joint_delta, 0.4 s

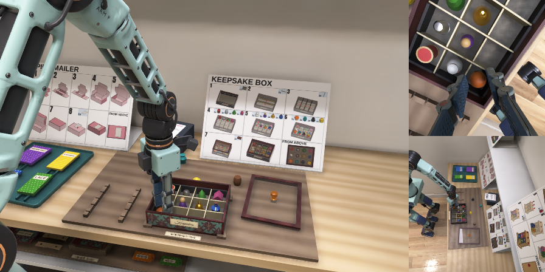R joints 15 28 9 118 -7 35 33, 450 -55 65, 0 0 -100, -56 -83 0, 33. Torso joints 355. Base. Camera -121 -385 626, 82 31 -48, 36 -93 2

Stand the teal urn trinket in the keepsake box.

R502480503494506525495500 B500500500
